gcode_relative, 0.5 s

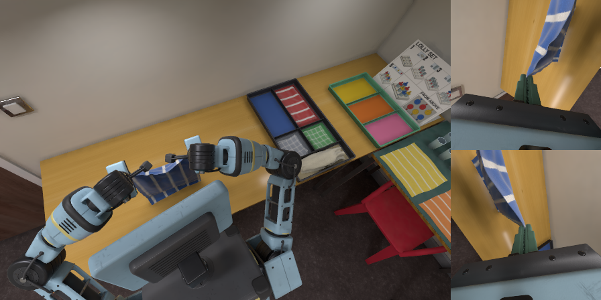R 498 -123 1199, 53 0 -85, 85 -1 53, 1. L 501 111 1196, 53 0 -85, -85 0 -53, 2. Base. Camera 119 -46 1943, 41 -22 -89, -41 -91 4

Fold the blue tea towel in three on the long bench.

T1 G91 G1 X13.7 Y1.3 Z-10.5 A0.0 B1.0 C0.0 S0.0
T2 G91 G1 X12.7 Y0.6 Z-7.9 A0.1 B1.0 C0.0 S0.0
